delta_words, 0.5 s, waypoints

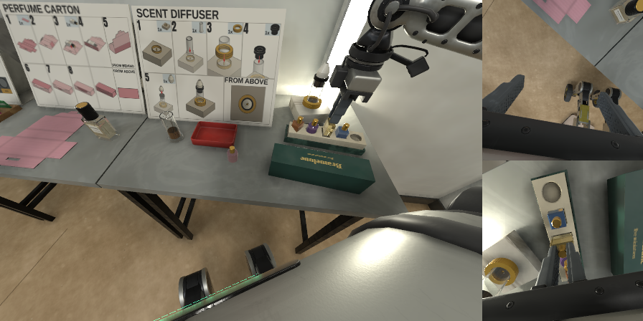R 241 253 347, 0 100 -1, -24 -1 -97, 13. L -479 91 167, 0 100 0, 94 0 34, 110. Base. Head -20 52. Camera 346, 0 78 62, 100 0 0

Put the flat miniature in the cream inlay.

R left 1 down 9 close 4 B500500500 E501500
